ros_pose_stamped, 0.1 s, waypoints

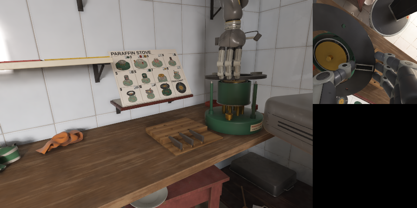R 465 71 273, 3 -2 -100, -78 63 -4, 47, tips 0 -35 176, 30 32 178, 0 36 178, -30 32 178. Base. Camera -228 487 355, 96 -12 -25, -14 -99 -6
pose: {position: {x: 0.4654, y: 0.0711, z: 0.2732}, orientation: {x: -0.433, y: 0.901, z: -0.017, w: 0.009}}
gripper: {position: 0.0471}
thumb: {thumb_x: 0.0000, thumb_y: -0.0348, thumb_z: 0.1756}
index: {index_x: 0.0303, index_y: 0.0321, index_z: 0.1775}
middle: {middle_x: 0.0000, middle_y: 0.0356, middle_z: 0.1781}
ring: {ring_x: -0.0303, ring_y: 0.0319, ring_z: 0.1777}
base: {forward: 0.0000, left: 0.0000, turn_left: 0.000}

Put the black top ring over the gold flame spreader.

pose: {position: {x: 0.4664, y: 0.0679, z: 0.2698}, orientation: {x: -0.432, y: 0.901, z: -0.022, w: 0.011}}
gripper: {position: 0.0320}
thumb: {thumb_x: 0.0000, thumb_y: -0.0147, thumb_z: 0.1693}
index: {index_x: 0.0303, index_y: 0.0237, index_z: 0.1759}
middle: {middle_x: 0.0000, middle_y: 0.0220, middle_z: 0.1754}
ring: {ring_x: -0.0303, ring_y: 0.0237, ring_z: 0.1761}
base: {forward: -0.0001, left: 0.0000, turn_left: 0.000}
